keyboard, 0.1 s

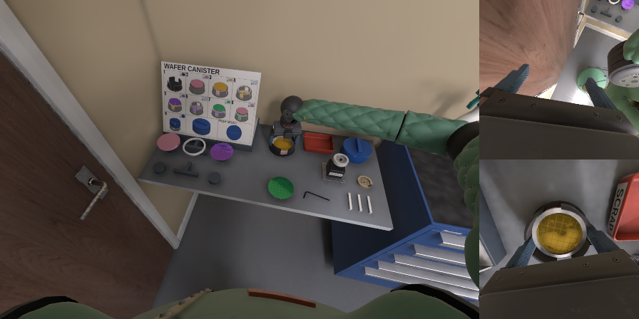R 197 711 655, 0 100 7, 100 0 1, 100. L -453 50 -158, -20 86 46, 98 22 3, 110. Base. Head -2 52. Camera 1593, 0 79 62, 100 0 0

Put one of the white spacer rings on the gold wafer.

R> d1 x4
